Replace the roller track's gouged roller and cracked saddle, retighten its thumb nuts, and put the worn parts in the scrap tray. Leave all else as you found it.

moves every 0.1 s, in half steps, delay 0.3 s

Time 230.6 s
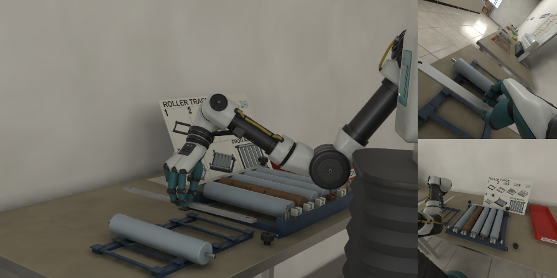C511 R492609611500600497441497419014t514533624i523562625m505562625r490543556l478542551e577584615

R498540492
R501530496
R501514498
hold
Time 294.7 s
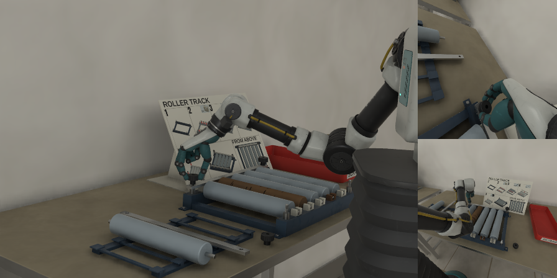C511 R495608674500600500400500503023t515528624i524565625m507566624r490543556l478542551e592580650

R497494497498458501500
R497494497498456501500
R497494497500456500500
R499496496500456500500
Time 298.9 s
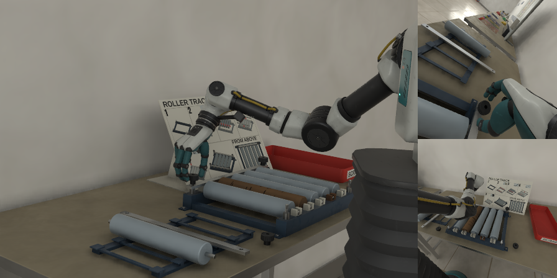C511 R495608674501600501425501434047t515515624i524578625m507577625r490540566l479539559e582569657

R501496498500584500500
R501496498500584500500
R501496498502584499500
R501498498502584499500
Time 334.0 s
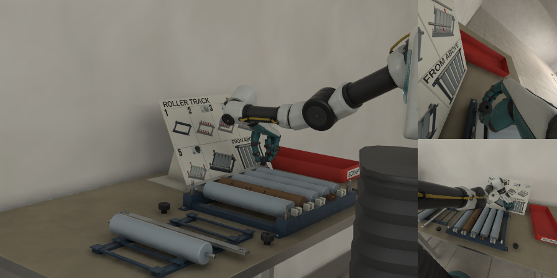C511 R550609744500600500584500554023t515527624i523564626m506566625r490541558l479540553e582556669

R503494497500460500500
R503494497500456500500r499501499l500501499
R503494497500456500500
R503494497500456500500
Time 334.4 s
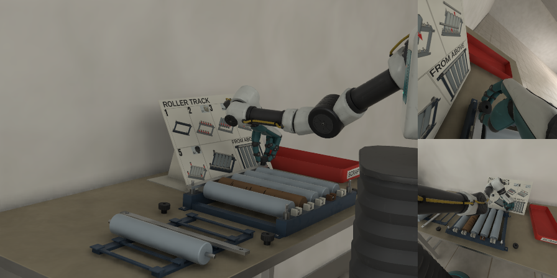C511 R550609744500600500576500565022t516527624i525564625m506566625r490542556l479541552e586561668

R503494497500456500500
R503494497500458500500
R503494497500458500500
R503494497500456500500
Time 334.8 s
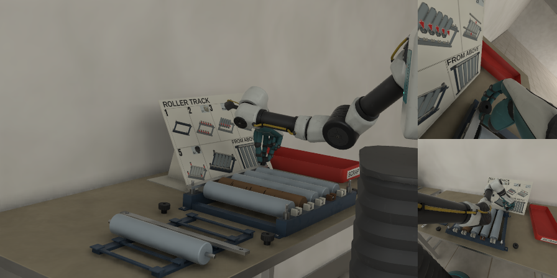C511 R550609744500600500554500584022t515527624i526564625m506566625r490542556l478542551e596568669

R503494497500456500500
R503494497500456500500
R503494497501456502500
R504494499501456502500
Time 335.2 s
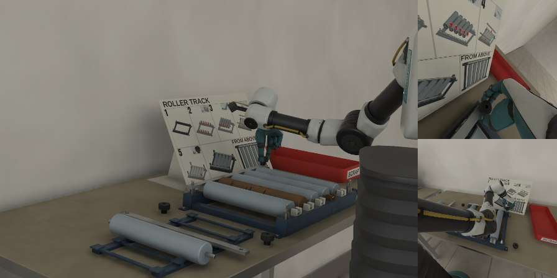C511 R550609744500600500529500596022t515527624i526564625m506566625r490542556l478542551e606572671

R504494499500456500500
R504494499500456500500
R502494499500456500500
R504494499500456500500
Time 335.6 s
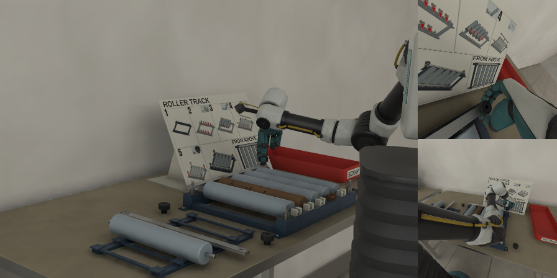C511 R550609744500600500501500600022t515527624i526564625m506565625r490542556l478542551e616572674

R504494499500456500500t506540481i494478491r500501500
R504494499501456502500
R502494499501456502500
R504494499500456500500
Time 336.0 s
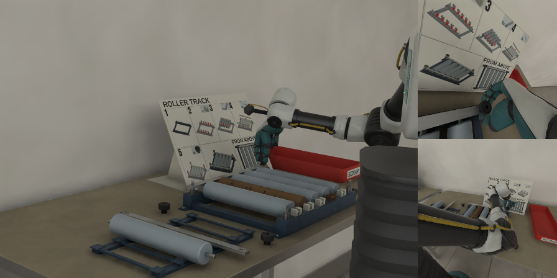C511 R550609744500600500472500596022t515528624i526564625m506565625r490542556l478542551e625569678

R503494497500456500500
R503494497500456500500t501540482
R503494497500456500500
R503494497500456500500
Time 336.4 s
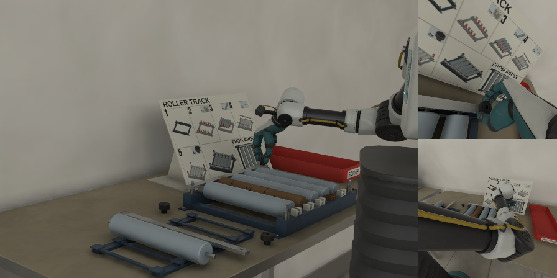C511 R550609744500600500446500584022t519528624i522565626m506565624r490543556l478542551e633564682

R501494498500458500500t500539482m500482492
R502494499501458502500
R504494499501456502500
R504494499500456500500t499539482
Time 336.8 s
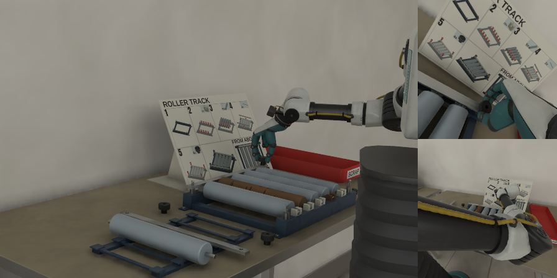C511 R550609744500600500425500566022t519528624i522565626m506565624r490543556l478542551e638558686

R502494499500456500500
R501494498500456500500
R502494499500456500500
R502494499502456499500
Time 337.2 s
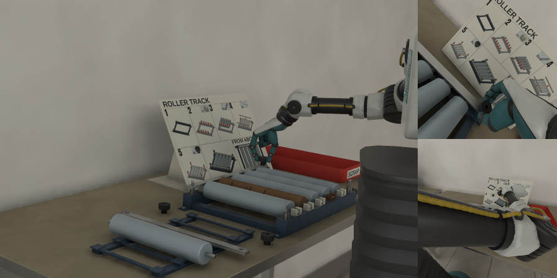C511 R550609744500600500409500542022t517528624i522565626m507565625r490543556l478542551e639553689

R502494499502456499500
R504494499500456500500
R502494501500456500500
R502494501500456500500
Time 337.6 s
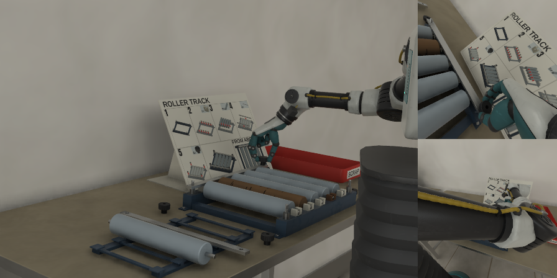C511 R550609744500600500401500514022t516528624i522565626m507566625r490543556l478542551e635552690

R502494499500458500500
R502494499500458500500
R502494499502460499500t499539482i498477491
R502494499502466499500
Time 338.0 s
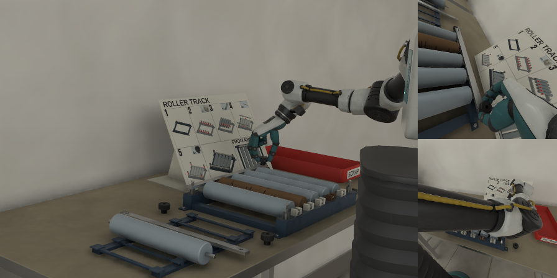C511 R550609744500600500401500486022t516528624i522565626m507566625r490543556l478542551e627552690

R502494499502474499500
R502494499500486500500
hold
hold
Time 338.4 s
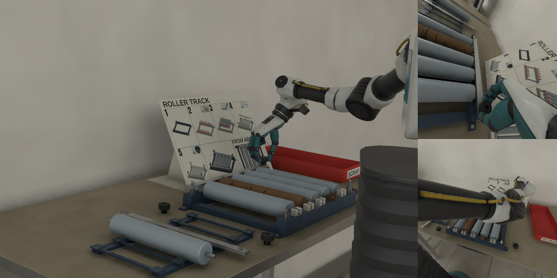C511 R550609744500600500407500463022t515528624i524565626m507566625r490543556l478542551e615551689

hold
Rt500526491i498485495m499486495
Rt500506499i500496499m500496499
Rt500499500i500502500m500501500
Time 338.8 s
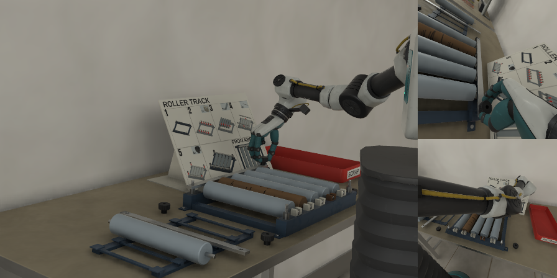C511 R550609744500600499409500458022t514528624i524565626m507567625r490543556l478542551e610549689

Rt500497500i499504500m500503500
R501494498t499494500i499507500m500506500r500500501l500500501
Rt499487499i499513499m499514499r500498504l500499504
Rt500490500m499509500r500499503l500499503
Rt501495500i500505500m499504500r500498506l501498505
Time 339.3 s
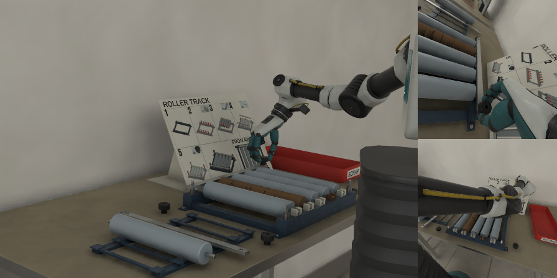C511 R550609744500600500409500459028t515525624i524567626m508569625r490543556l478542551e610549689

Rr500500504l501500503
Rt500501500m500498500r500500504l500500503
R503496495502504499500t500501500m500499500r500500502l500500502
R503496497502518499500r500500502
